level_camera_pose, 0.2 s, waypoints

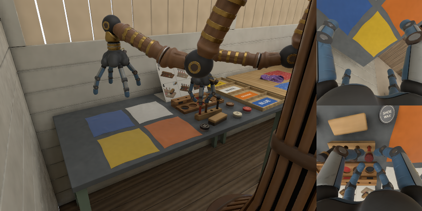R 255 505 1158, 1 100 0, -97 1 26, 44, tips 0 -31 179, 32 0 179, 0 32 179, -31 0 179. L -200 342 954, 0 100 0, 86 0 51, 195, tips 0 110 179, 110 0 179, 0 -110 179, -110 0 179. Base. Camera 640, -1 42 91, 100 1 0
R564626540501600500403501526044t500500500i500500500m500500500r500500500 L450585488500600500586500551195t500500500i500500500m500500500r500500500 B500500500

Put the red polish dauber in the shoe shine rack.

R564630540500600501403500525044r499500500
